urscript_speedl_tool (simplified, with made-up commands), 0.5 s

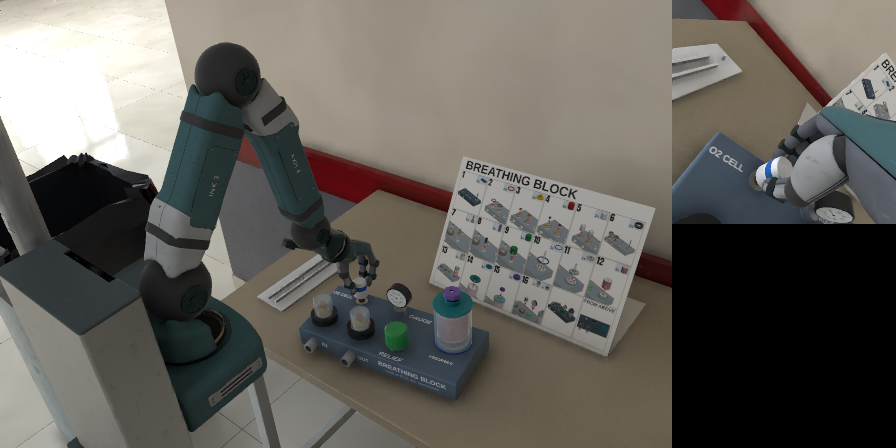R -56 897 1145, 5 100 -3, 66 -1 75, 21, tips 15 28 124, 22 64 125, 4 64 125. Base. Camera 996, -6 54 84, 99 12 0

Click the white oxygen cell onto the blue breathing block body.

speedl(in_tool([-0.001, -0.001, 0.009, 0.00, 0.00, 0.00]), a=5)
rq_move(237)
set_thumb([0.000, 0.000, 0.000])
set_index([0.000, 0.000, 0.000])
set_middle([0.000, 0.000, 0.000])
set_base([0.000, 0.000, 0.000])
